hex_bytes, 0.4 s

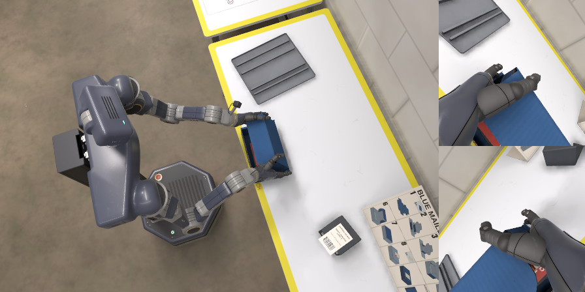R 75 1384 426, 24 42 87, 75 50 -45, 75, tips 84 53 92, 27 144 96, 4 142 112, -13 124 113, -30 105 102. L 38 1382 545, 69 42 -58, -36 -49 -79, 69, tips 83 -59 94, 27 -143 97, 4 -142 112, -9 -114 119, -34 -106 101. Base. Camera 2353, -10 94 33, 99 10 0

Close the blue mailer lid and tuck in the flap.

8007FC80380080080055C7C68628018008008008008008008077CF8218008008007FF8017F98008008003C280F7F27DD8008008008008008007A37897CB8027EF7FF800800800
